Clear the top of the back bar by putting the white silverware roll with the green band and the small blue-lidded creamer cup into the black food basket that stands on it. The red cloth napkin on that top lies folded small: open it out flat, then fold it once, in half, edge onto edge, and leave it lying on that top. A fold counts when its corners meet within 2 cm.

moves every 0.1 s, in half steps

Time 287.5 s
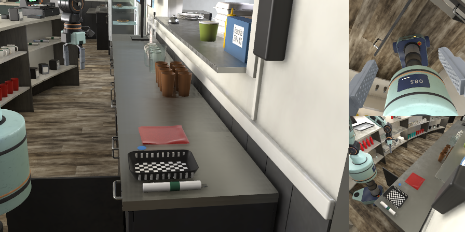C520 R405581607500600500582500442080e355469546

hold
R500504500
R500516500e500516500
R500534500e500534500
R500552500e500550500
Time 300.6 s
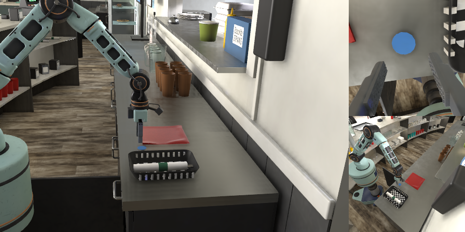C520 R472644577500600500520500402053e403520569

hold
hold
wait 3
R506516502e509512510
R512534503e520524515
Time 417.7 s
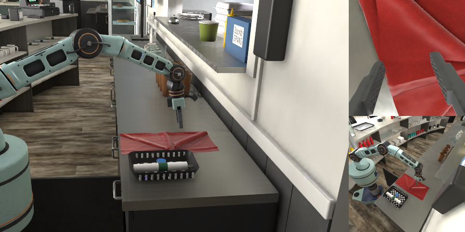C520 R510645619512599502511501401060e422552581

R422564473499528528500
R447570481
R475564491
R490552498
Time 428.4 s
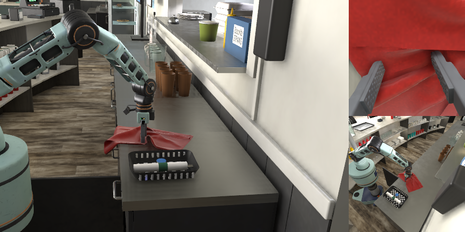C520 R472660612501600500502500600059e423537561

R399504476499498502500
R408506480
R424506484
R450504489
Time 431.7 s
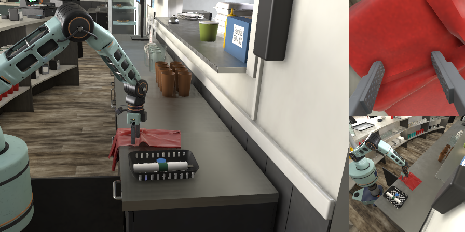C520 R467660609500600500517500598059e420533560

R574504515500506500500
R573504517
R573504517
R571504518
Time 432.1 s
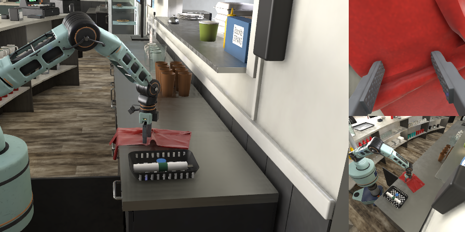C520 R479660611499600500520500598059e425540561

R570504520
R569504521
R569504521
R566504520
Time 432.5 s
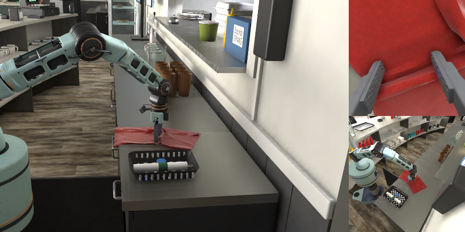C520 R490660615499600500520500598060e429549563

R556504518
R536504511
hold
hold
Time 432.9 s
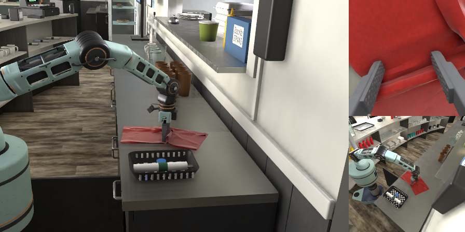C520 R497660617499600500520500598059e432556565

R503504499
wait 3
R498504499
R484504491500502500500
R466504483501506498500
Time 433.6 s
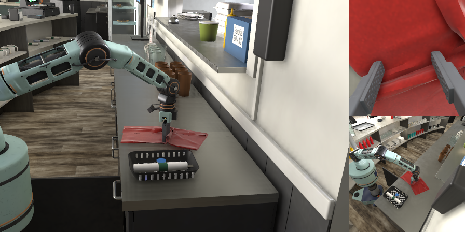C520 R497660617500600500520500598059e432555565

R448504475501508498500
R438504471500510500500
R435504474500508500500
R434504476500506500500
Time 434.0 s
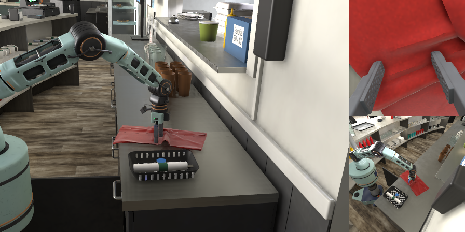C520 R488660613500600500525500597059e428546562

R437504479500504500500
R444504484502504501500
R461504490
hold
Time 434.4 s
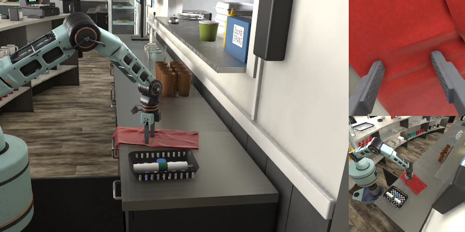C520 R479660610501600500527500596059e425539561

hold
hold
hold
hold
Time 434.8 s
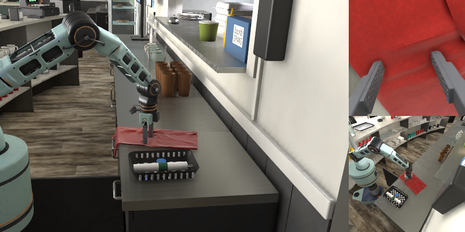C520 R478660610500600500528500596059e424539561

R498504499500500500500
hold
R497494501
R497472501
R499456502500510500503
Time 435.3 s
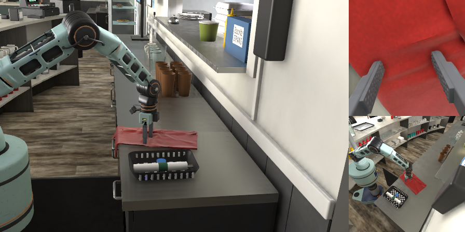C520 R478659610500600500528500596060e424538561

R503446503500526500500
R505458504500546500506
R504470506502564501500
R503482503502576501504
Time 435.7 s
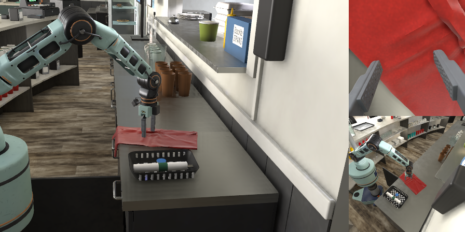C520 R479651611500600500548500588066e421534561

R505488504502584501500
R504492506500584500503
R504492506500586500500
R504494506500584500504
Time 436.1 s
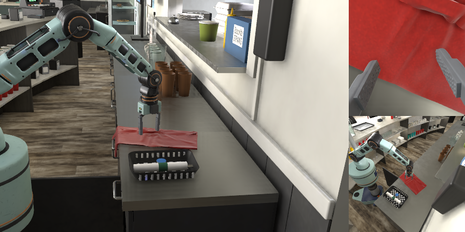C520 R479650611500600500579500561073e418533566

R505496504500584500500
R503500503499582502503
R502502505499576502500
R503514503500560500500
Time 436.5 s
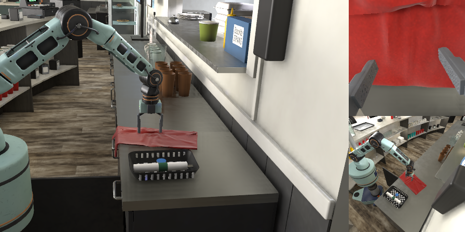C520 R480650612500600500599500511080e416534570

R503536503500538500500
R502548501
R501548503
R500534500
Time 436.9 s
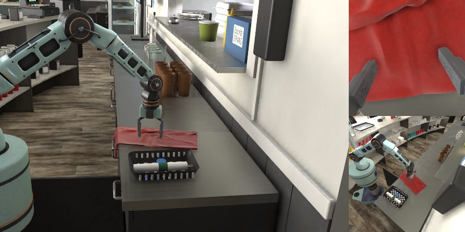C520 R481656613500600500600500495080e417537573

R500518500
hold
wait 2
R500504500
R502506501
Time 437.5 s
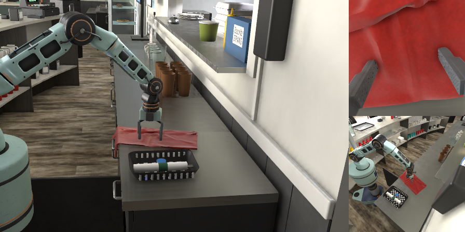C520 R481658613500600500600500495080e418539574

R517506512500492500500
R536506527500482500500
R554506541500472500500
R564506548501464498500
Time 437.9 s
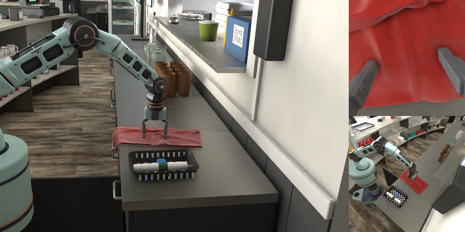C520 R486658617500600500600500505079e420543575

R558504547501456498500
R549504543500450500500
R537504536500444500500
R528504532501442498500
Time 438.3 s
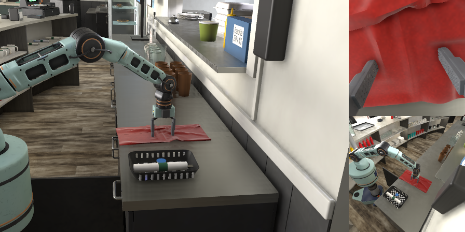C520 R494658624500600500595500533079e425553576

R521504527501440498500
R516506522500440500500
R511506520500440500500
R506506516500440500500
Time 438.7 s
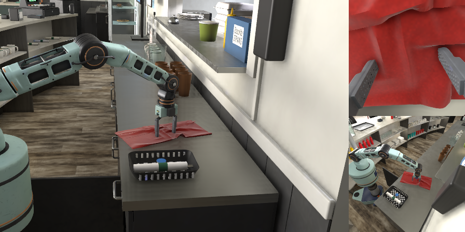C520 R497658628500600500578500562079e428559577

R500504511501440498500
R495504507500438500500
R490504502500438500500
R487506501500438500500
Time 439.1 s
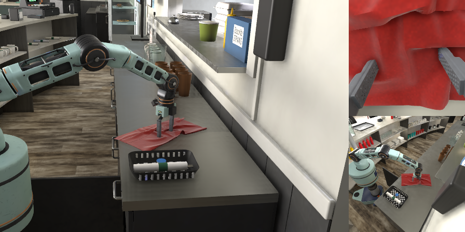C520 R496658629500600500553500585079e429560576

R480504496500440500500
R472504494500440500500
R461504490500440500500
R447506486500438500500
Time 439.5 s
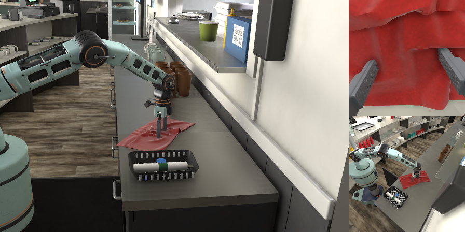C520 R491658628500600500522500598079e428556573

R434504480500440500500e484444476
R423506477500442500500
R415506476500452500500
R410506476499464502500
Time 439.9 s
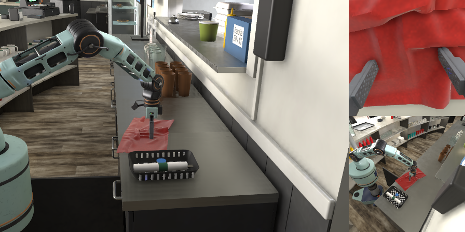C520 R479658625501600500491500600079e425546569

R408506475501478503500
R407506477
R407506479
R408506480
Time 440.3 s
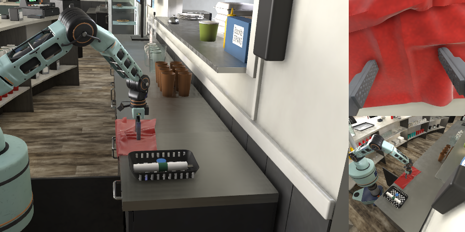C520 R465658621500600500484500599079e420537566

R416506483
R428506484
R453506488
R475506493
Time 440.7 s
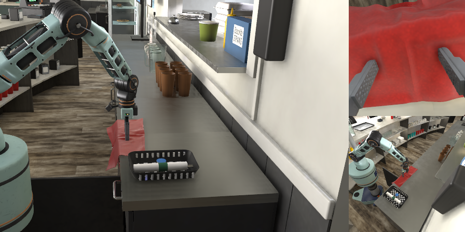C520 R454658619500600500484500599079e416530566

hold
hold
hold
hold
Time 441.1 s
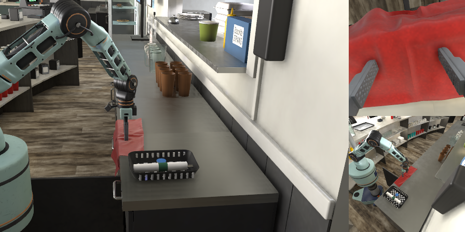C520 R454658619500600500484500599079e415530565

hold
hold
hold
hold
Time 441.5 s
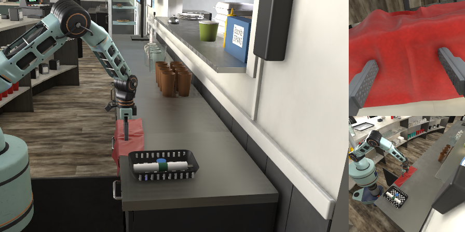C520 R454658619500600500484500599079e415530565

hold
hold
hold
hold
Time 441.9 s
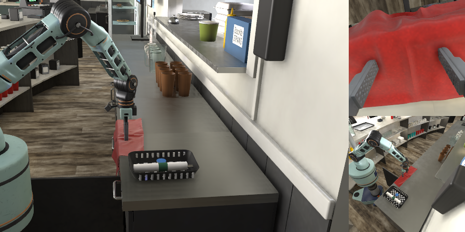C520 R454658619500600500484500599079e415530565

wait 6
R500506500
R515506505
R532506512
R550506515500498500500
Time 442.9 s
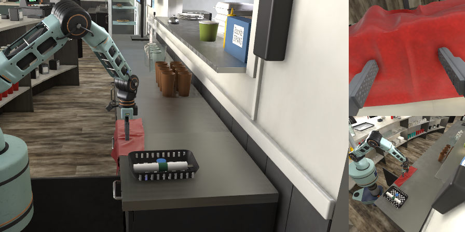C520 R456658620500600500484500599079e416531566

R559506519
R564506519
R565506522
R564506523
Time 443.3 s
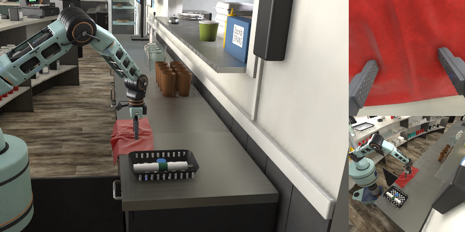C520 R465658623500600500484500599079e420537567

R563506525
R562506527
R562506529
R560506533
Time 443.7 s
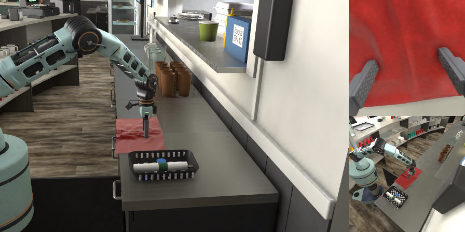C520 R476658628500600500484500599079e424545569

R557504534
R554504532
R546506529
R531506520
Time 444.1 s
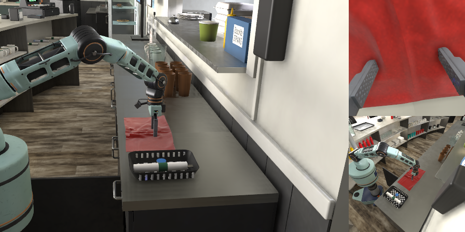C520 R485658633499600500484500599079e427553573

hold
hold
hold
hold
R500484500
